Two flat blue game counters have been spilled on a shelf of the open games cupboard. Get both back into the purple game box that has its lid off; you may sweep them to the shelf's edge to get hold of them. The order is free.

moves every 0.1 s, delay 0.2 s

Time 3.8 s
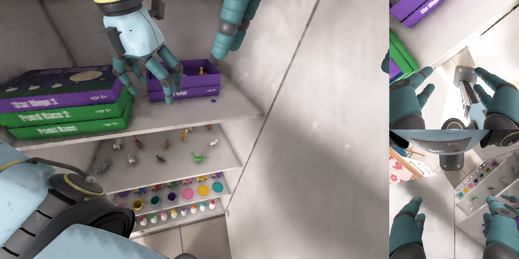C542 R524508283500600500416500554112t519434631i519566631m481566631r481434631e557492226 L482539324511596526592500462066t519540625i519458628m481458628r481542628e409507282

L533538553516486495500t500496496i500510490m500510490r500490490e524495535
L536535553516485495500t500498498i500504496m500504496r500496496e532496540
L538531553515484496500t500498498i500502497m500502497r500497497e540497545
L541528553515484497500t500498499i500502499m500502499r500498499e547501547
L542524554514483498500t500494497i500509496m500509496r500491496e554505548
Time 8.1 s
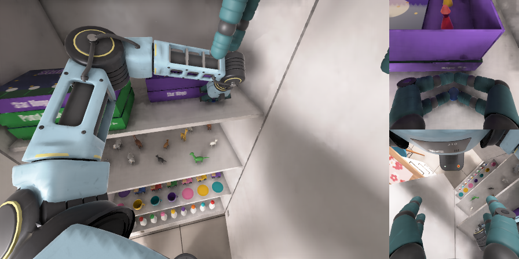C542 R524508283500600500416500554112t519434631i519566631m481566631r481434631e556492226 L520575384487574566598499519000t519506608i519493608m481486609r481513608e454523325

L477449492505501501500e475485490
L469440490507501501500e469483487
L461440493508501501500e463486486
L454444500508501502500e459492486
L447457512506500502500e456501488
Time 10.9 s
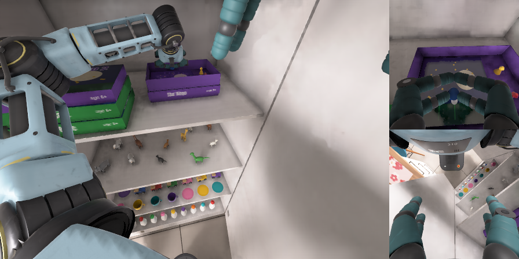C542 R524508283500600500416500554112t519434631i519566631m481566631r481434631e557492226 L478549405487563576599500517000t519506608i519493608m481486609r481513608e424525319

L504530519
L501520507t500503500i500497499m500501498r500500499
L499510500t500512501i500489501m500495500r500506501
Lt500514501i500483501m500490500r500511501
Lt500515501m500490501r500511501
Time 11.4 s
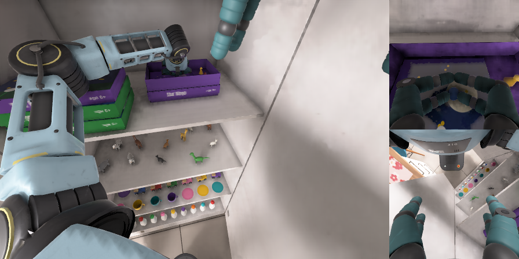C542 R523508283500600500416500554112t519434631i519566631m481566631r481434631e556491225 L480560414487565575598500518003t519510609i519490608m481485608r481514608e429528322

hold
hold
Li500498500r500501500
L500499498
R500498497 L500497498
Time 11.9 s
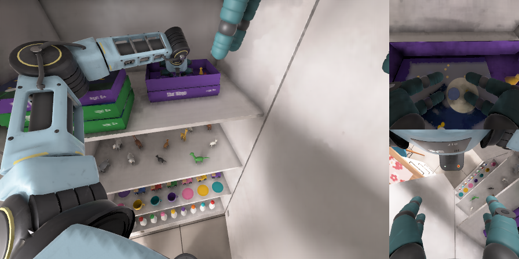C542 R524508283500600500416500554112t519434631i519566631m481566631r481434631e556492225 L480560414487565575598500518032t519525610i519476609m481476609r481525609e429528322

R500491497e500491501 L500490498e502492501
R501482498e499482501 L501480498e502482501
R501473498e499475502 L501472498e502474501
R501469498e498473503 L500468498e502471500
R500470498e499473502 L500470498e501472501
R500477498e501474500 L500476498e501475501
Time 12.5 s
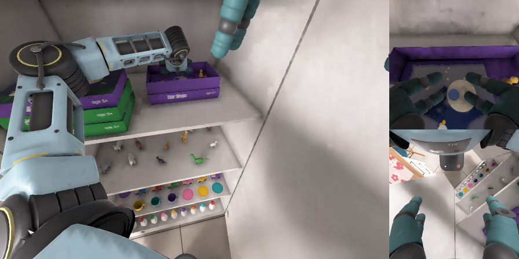C542 R524508283500600500416500554112t519434631i519566631m481566631r481434631e556490225 L480560414487565575598499518033t519525610i519476609m481476609r481525609e429527322

hold
hold
hold
hold
hold
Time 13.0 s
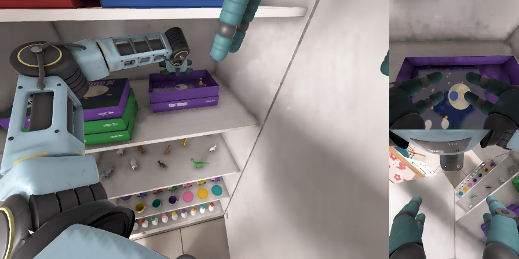C542 R524509283500600500416500554112t519434631i519566631m481566631r481434631e557491225 L480561414487565575598500518033t519525610i519476609m481476609r481525609e429528322

L490495495502495501500
L480491492504490502500
L465488490506485503500
L454487490507481503500
L445490493505481502500
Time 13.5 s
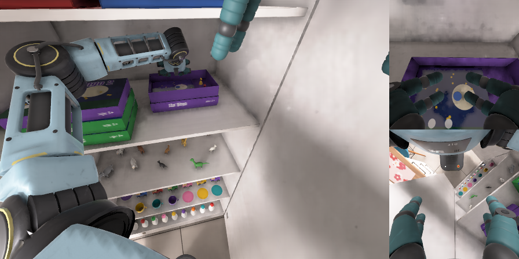C542 R524508283500600500416500554112t519434631i519566631m481566631r481434631e556491225 L475559412480562576597500526033t519525610i519476609m481476609r481525609e427528321

R500499498 L441494496504483501500
L439499501501486499500e476515492
L438503505499490497500e475518492
L438507508497492496500e476520492
L439509510495494495500e480518493
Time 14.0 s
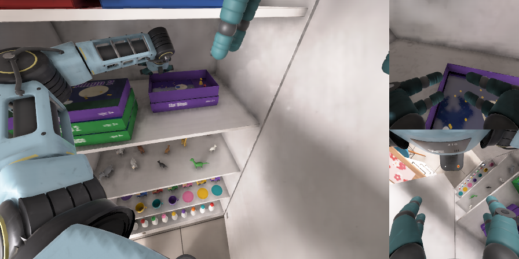C542 R524508283500600500416500554112t519434631i519566631m481566631r481434631e556491225 L452557412464559572589499545033t519525610i519475609m481475609r481525609e418531318

L440512509493495494500
L440515508490495493500
L442519507487495492500
L445523505483495491500
L451526503480495490500
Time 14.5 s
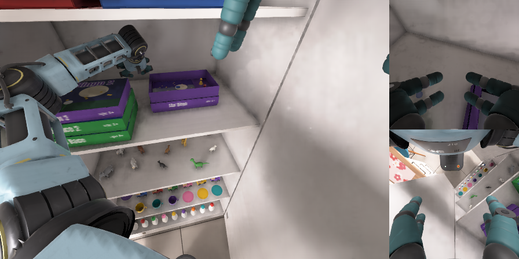C542 R524508283500600500416500554112t519434631i519566631m481566631r481434631e557491225 L428563416465570562585497552033t519525610i519475609m481475609r481525609e411538315

L457527501479495490500
L465527496479493489500
L471525491480491488500
L478523483483488487500
L483521477485485487500
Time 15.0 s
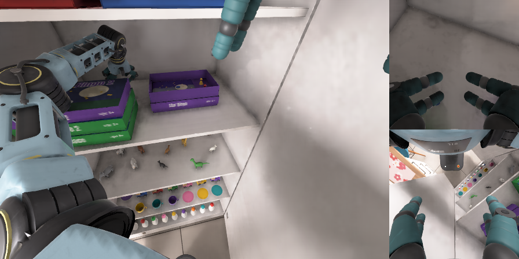C542 R524508283500600500416500554112t519434631i519566631m481566631r481434631e557491225 L411574416472589537580500559033t519525610i519475609m481475609r481525609e418537320

L489519471487483488500
L493517468489482489500
L497514470491484491500
L498510475493487493500
L499506483
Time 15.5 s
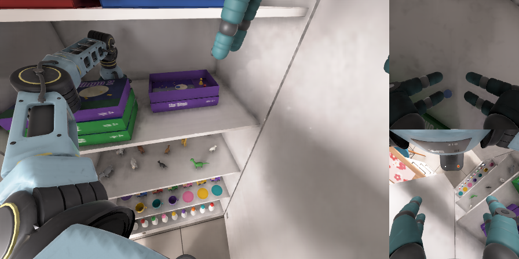C542 R524508283500600500416500554112t519434631i519566631m481566631r481434631e557491225 L406583406482597516566500575033t519525610i519475609m481475609r481525609e419539321

L500503490498495498500
L501500495499498499500
hold
hold
hold
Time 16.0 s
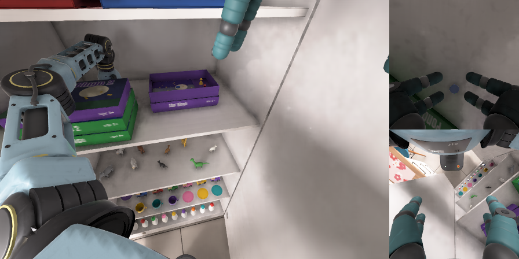C542 R524508283500600500416500554112t519434631i519566631m481566631r481434631e557491225 L406584402485598511560500580033t519525610i519475609m481475609r481525609e417539320

L504507495
L507514493i500501500m500501500
L507520493t500498499i500504499m500503499r500497499
L505519495t500496500i500505500m500504500r500496500e492511496
L502514496t500495500i500505500m500505500r500495500
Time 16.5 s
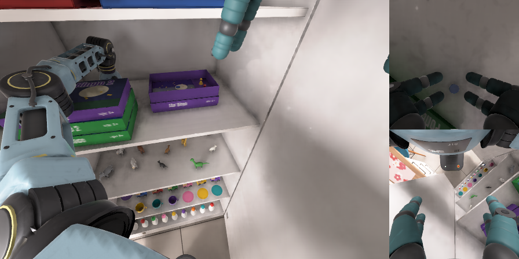C542 R524508283500600500416500554112t519434631i519566631m481566631r481434631e557491225 L407588401485598510560501580032t519525609i519476609m481476609r481524609e415541319

L501508497t500495500i500505500m500505500r500495500
Lt500495500i500505500m500505500r500495500
L500501498t500495500i500505500m500505500r500495500
L500501498t500495500i500505500m500505500r500495500
Lt500495499i500505500m500505500r500496500
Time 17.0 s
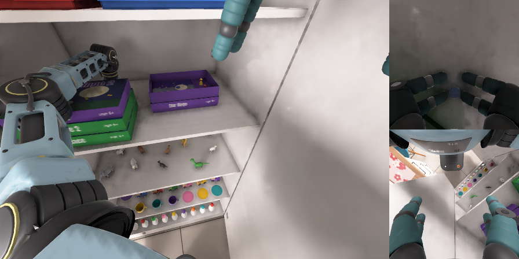C542 R524509283500600500416500554112t519434631i519566631m481566631r481434631e557491225 L408592401485598510560500580017t519517609i519484609m481483609r481517609e413543319

Lt500495500i500505501m500504501r500496501
Lt500495500i500505500m500499501r500501501
Lt500495500i500505500
Lt500495500i500505500
Lt500495500i500505500
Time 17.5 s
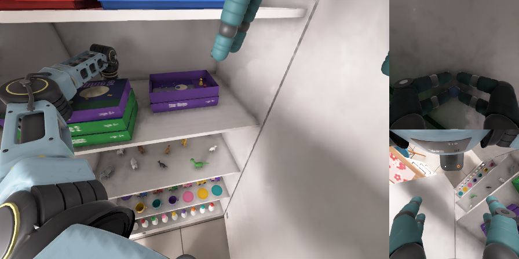C542 R524509283500600500416500554112t519434631i519566631m481566631r481434631e557491225 L408592401486598510560500580002t519509609i519491609m481486609r481514609e414543319

Lt500499500i500502499m500502500r500498500
Lt500498498i500504497m500506498r500495498
Lr500494498
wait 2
L500500499
L500498499
L500495499
L500491499
L500487499
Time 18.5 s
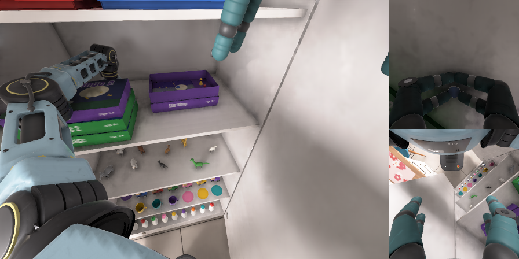C542 R524509283500600500416500554112t519434631i519566631m481566631r481434631e557491225 L408592401486598510560500580000t519506609i519494609m481486609r481514609e414543319

L500484500501500500500
L501486499
L501491499
hold
hold
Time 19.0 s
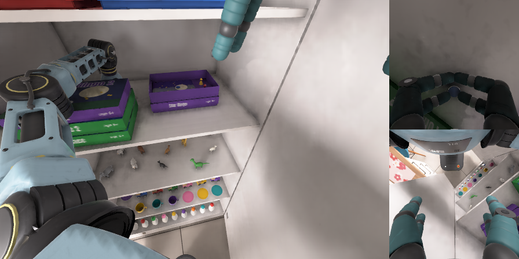C542 R524509283500600500416500554112t519434631i519566631m481566631r481434631e557491225 L408588402486598511560500580000t519506609i519494609m481487610r481514609e415542319

hold
hold
hold
L501493501503502503500
L501486506507504507500
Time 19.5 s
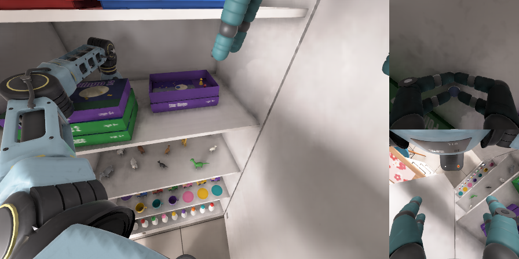C542 R524509283500600500416500554112t519434631i519566631m481566631r481434631e557491225 L408587402486598511560500580000t519506609i519494609m481487610r481514609e415541319

L504478511511507511500
L507472514515508514500
L512469516517509516500
L516468516518509517500
L523467515518508517500
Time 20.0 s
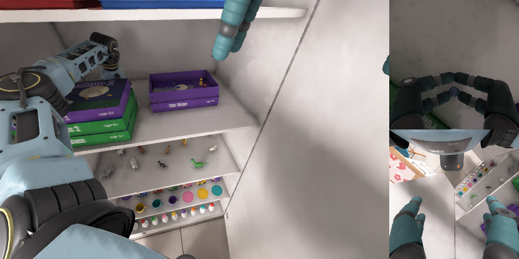C542 R524509283500600500416500554112t519434631i519566631m481566631r481434631e557491225 L408580406475594524565498576000t519506609i519494609m481487610r481514609e414540318

L530467513518507517500
L538467511518507517500
L544468509518508516500e506493502
L551472505516511514500e507494503
L556477501513513511500
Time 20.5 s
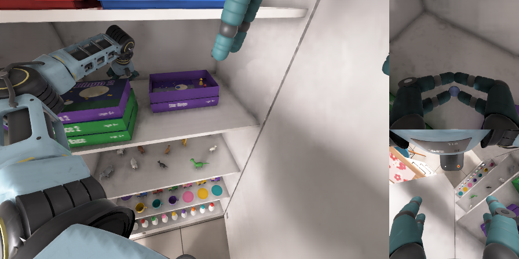C542 R524508283500600500416500554112t519434631i519566631m481566631r481434631e557491225 L420566413457575550574498567000t519506609i519494609m481487609r481514609e413537316

L559483497510515508500
L561488493506517505500
L561493490504518503500
L561495489502518502500
L561497488501518501500e510495505
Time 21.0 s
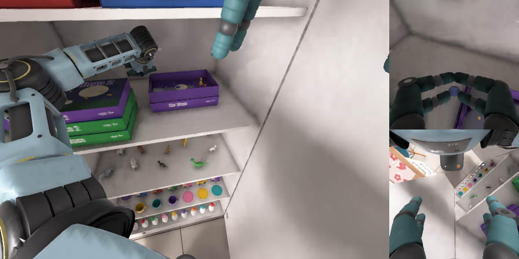C542 R524508283500600500416500554112t519434631i519566631m481566631r481434631e557491225 L443559413461562568587499550000t519506609i519494609m481487610r481514609e416533317

L560497488500518501500e512493505
L553498489500517501500e511495505
L544498491500514500500
L528499493500509500500
hold
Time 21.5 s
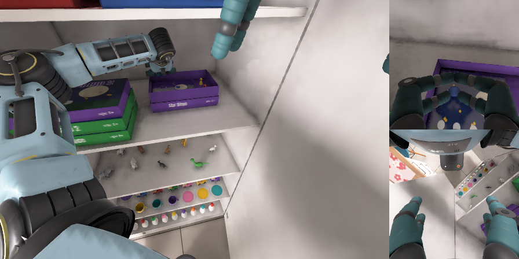C542 R524508283500600500416500554112t519434631i519566631m481566631r481434631e556491225 L464558410475561576595500531000t519506609i519494609m481487610r481514609e419531318

hold
hold
hold
hold
L500504501496500499500
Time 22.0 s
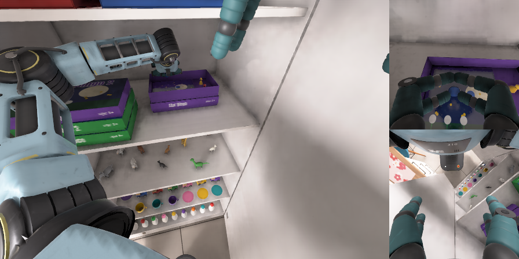C542 R524508283500600500416500554112t519434631i519566631m481566631r481434631e556491225 L470558409480561577597500525000t519506609i519494609m481487610r481514609e421530319

L498510504492500498500
L497518508486500496500
L496524510482500495500
L496528510481500495500
L496529509482500495500
L498526505486500496500
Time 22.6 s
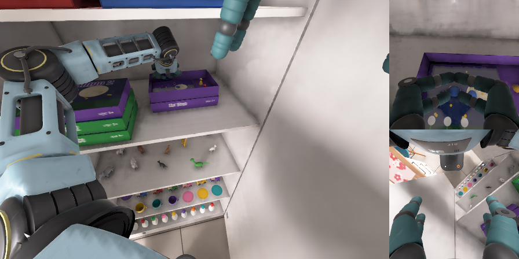C542 R524508283500600500416500554112t519434631i519566631m481566631r481434631e556491225 L468564412482573566597500525000t519506609i519494609m481487610r481514609e425530321

L499521502r500495497
L500513499t500503500i500498499m500501498r500499498
L500507498t500512501i500489501m500494500r500506500
Lt500514501i500482501m500489500r500510500
Lt500515501i500484501r500510501
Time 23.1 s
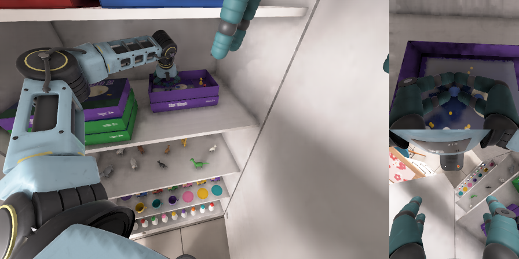C542 R524508283500600500416500554112t519434631i519566631m481566631r481434631e556491225 L468574414486583555597500525000t519508609i519493608m481487609r481514609e428531323

Lt500509500m500493500r500507500
L500499499
hold
hold
L501489496504500501500
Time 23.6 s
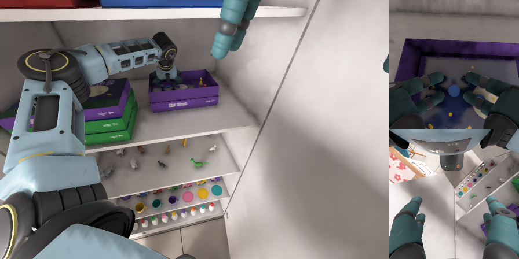C542 R524508283500600500416500554112t519434631i519566631m481566631r481434631e556491225 L468575414486583555597500525032t519525610i519476610m481476609r481524609e428531323

L501479493509500502500
L503468486516500504500e483497491
L505462477520500505500t500502502i500497502m500497502r500502502
L508463463521500506500
L511467450518500505500t500503503i500497503m500497503r500503503
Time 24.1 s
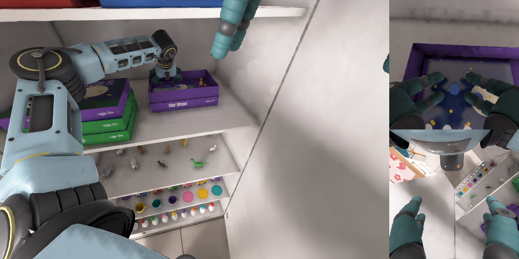C542 R524508283500600500416500554112t519434631i519566631m481566631r481434631e556491225 L468568412484576563597500525033t519525610i519475610m481476609r481525609e424530321

L514478439513500504500t500511511i500487512m500488512r500512512
L516487433t500507505i500494505m500494505r500507505
L516495430t500512512i500484516m500484516r500517516
L516499429i500492509m500492509r500509509e492501494
L516501429499500500500t500518511i500482511m500482511r500518511
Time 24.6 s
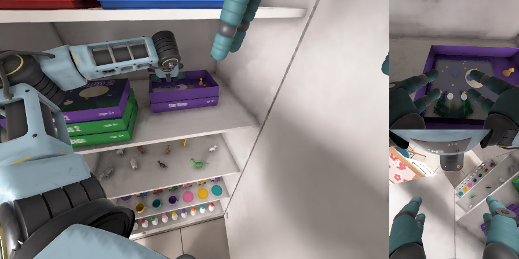C542 R524508283500600500416500554112t519434631i519566631m481566631r481434631e557491225 L473558392481560577597500525052t519534619i519466619m481466618r481534618e415531315

L515501431t500508506i500495505m500495505r500505505
L513500441t500513504i500486503m500486503r500513503
L510500454t500514502i500483501m500482501r500517501
L506500471498499501500
L503501484t500509500
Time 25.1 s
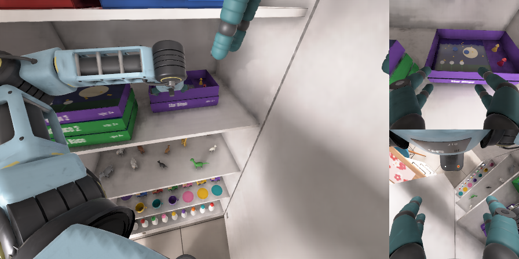C542 R524508283500600500416500554112t519434631i519566631m481566631r481434631e556492226 L479558367481560578597499524090t519554631i519447631m481448631r481552631e414529314

Lt500504499
L501500497
hold
hold
hold
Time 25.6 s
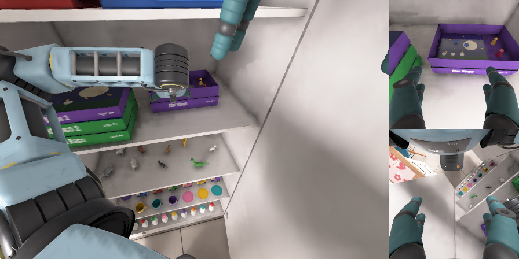C542 R524508283500600500416500554112t519434631i519566631m481566631r481434631e556492225 L480558361480561577597500525112t519566631i519434631m481433631r481566631e415528313

hold
hold
hold
hold
hold
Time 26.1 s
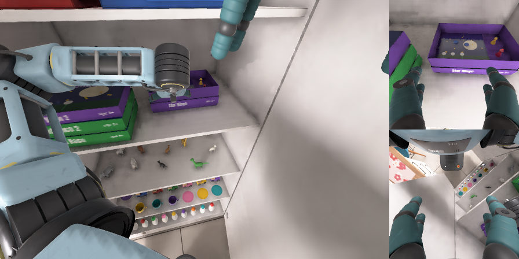C542 R524508283500600500416500554112t519434631i519566631m481566631r481434631e556492226 L480558361480561577597500525112t519566631i519434631m481433631r481566631e415528313

hold
hold
hold
hold
hold
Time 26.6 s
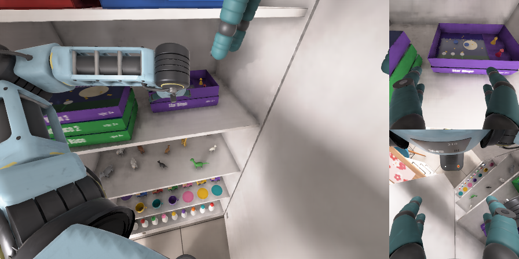C542 R524508283500600500416500554112t519434631i519566631m481566631r481434631e556492226 L480558361480561577597500525112t519566631i519434631m481433631r481566631e415528313

done
